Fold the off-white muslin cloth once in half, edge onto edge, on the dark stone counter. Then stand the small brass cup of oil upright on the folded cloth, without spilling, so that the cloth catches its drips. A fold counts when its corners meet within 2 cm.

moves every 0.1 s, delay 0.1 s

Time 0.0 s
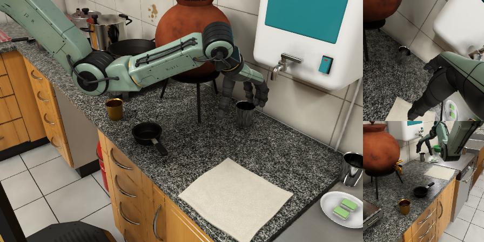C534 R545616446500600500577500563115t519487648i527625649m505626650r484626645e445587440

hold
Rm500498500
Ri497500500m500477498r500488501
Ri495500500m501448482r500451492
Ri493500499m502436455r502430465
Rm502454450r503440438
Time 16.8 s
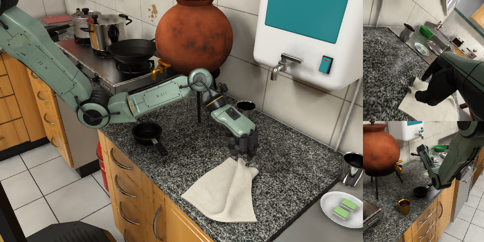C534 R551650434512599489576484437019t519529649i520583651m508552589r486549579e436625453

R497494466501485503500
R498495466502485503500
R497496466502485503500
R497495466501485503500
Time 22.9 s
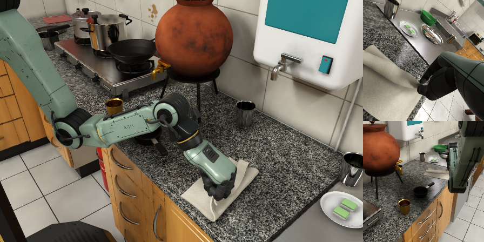C534 R525653395500600500582500443000t520545648i522569649m508552584r486549575e423630437

R492501503500507501500t500502500i500498500
R496501502t500503500m500500499r500500498
Rt500502500m500500498
R500500500500500500500t500501500
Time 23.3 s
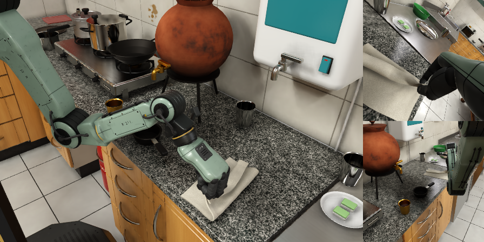C534 R522653396500600500578500437000t520545648i522568650m508552585r486549575e422631438

Ri500499500
R497501501499501499500m499500501r500500501
R491504504497503497500m499500502r500500502
R486509506496504495500m500500503r500500503
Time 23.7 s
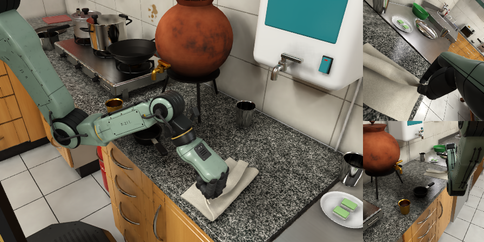C534 R521654397502600498576497435000t519545648i522568650m508552584r486549575e419632440

R482513508495505494500
R482515508494504493500i499500500m500500502
R486515506495502494500r500500501
R491512504497501496500
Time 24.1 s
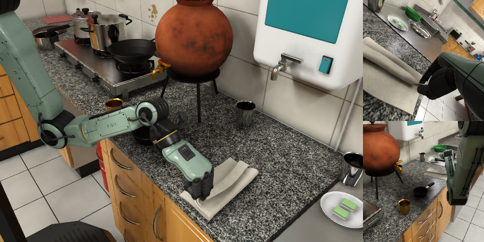C534 R514660399511599489572484432000t519545648i522569650m508552587r486549577e405637446

Rm500500501
Ri500499500r500499501
R500500500
hold
R500500500t500499500i500501500
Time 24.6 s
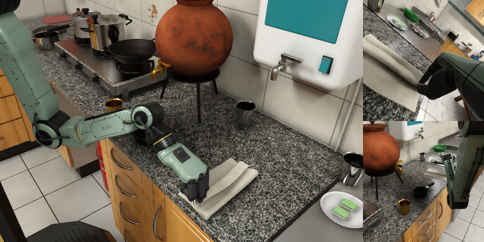C534 R513662400513599488571483432000t519545648i522569650m508552588r486548578e403638447

R501499499501500501500t500494500i499505500m500500501r500500501
R503498497502500502500t500488500i499511500
R504498496502500503500t500487500i498512500m500500501
R505498496503499503500i499508500m500500501
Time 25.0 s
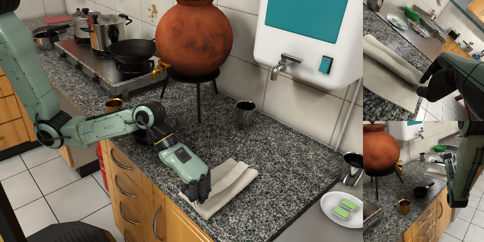C534 R514661399510599491572487432013t519533649i520579650m508552589r486548579e406637446

R505499496503500503500
R505500496503500504500
R506501496503500504500
R504503498502500502500
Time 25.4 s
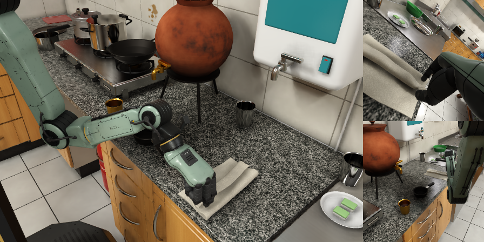C534 R516661397505600495572494431016t519531648i520581650m508552590r486548579e412635443

R501504501501500501500
R496504505
R491501511
R486500517
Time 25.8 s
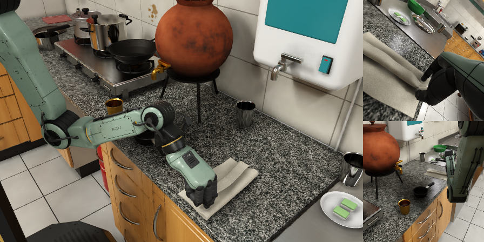C534 R515663400504600496572495431016t519531648i520581650m508553590r486548579e410635444

R483500519
R482500520
R484500522500500500500
R485500523
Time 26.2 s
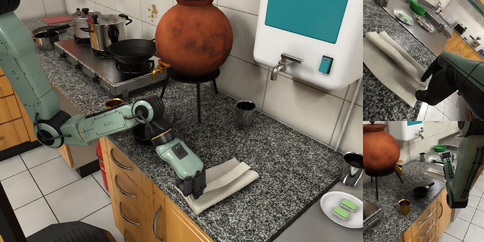C534 R507662409504600496572494431016t519531648i520581650m508553590r486548579e402638448

R486500523500500500500
R489493520499500499500
R494479512498500498500
R505469503500500500500
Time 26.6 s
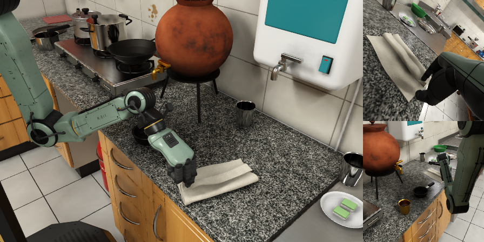C534 R503658417507600494572491431016t519531648i520581650m508553590r486548579e396639451

R521467497504500504500
R532469494506500507500
R535470494507500508500
R531473494507500507500
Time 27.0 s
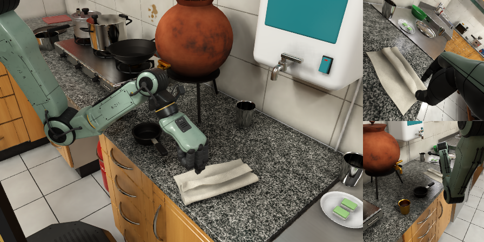C534 R514644416498600502572502431017t519531648i520581650m508552590r486548579e419633446

R525477495505500506500
R516484497503500504500
R507493499
hold
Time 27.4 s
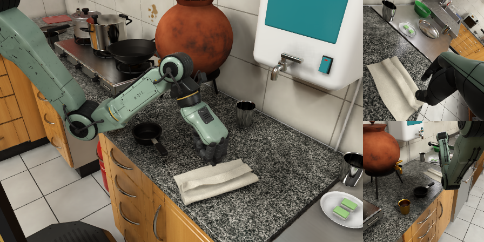C534 R522637414492599507572511431017t519531648i520581650m508552590r486548579e432626442

R500500500
hold
R499502500500501500500t500498500i499502499
R498508502499505499500t500494500i499506499
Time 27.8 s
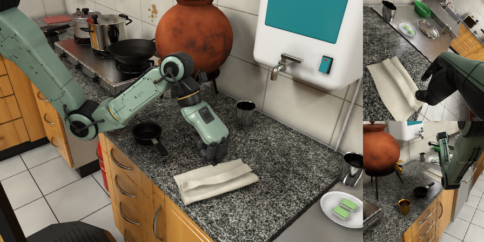C534 R521638414492599507571510431017t519531648i520581650m508552590r486548579e432626442

R496512504498508498500t500491500i499509500
R495513504498509498500t500489500i499511500
R495514504498510499500t500489500i500511500
R495515504498511499500
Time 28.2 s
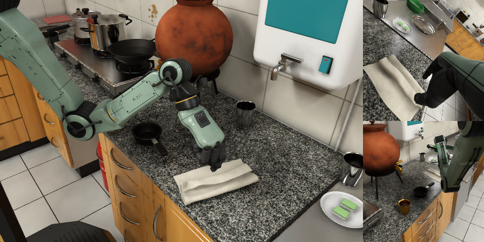C534 R520643416495600505561507421035t519519648i519593650m508552590r486548579e428629446

R495515504498511499500
R495514503498510499500
R495514504498510499500
R495515504498510498500
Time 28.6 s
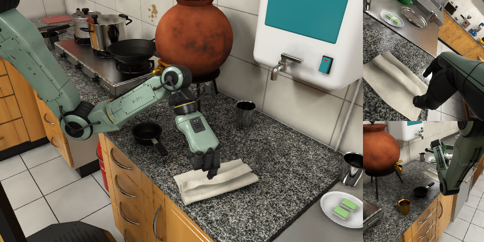C534 R517650417498600503547503412040t519515648i519597650m508552590r486548579e424631448

R496513504498509498500
R496511503498508499500
R497508502498506500500
hold
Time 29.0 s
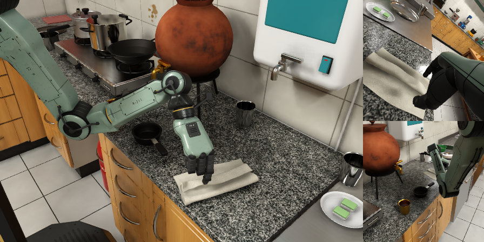C534 R516655418500600500536500407040t519515648i519597650m508552590r486548579e422632450

R500501500
hold
R499500500
R500503500
R501510499
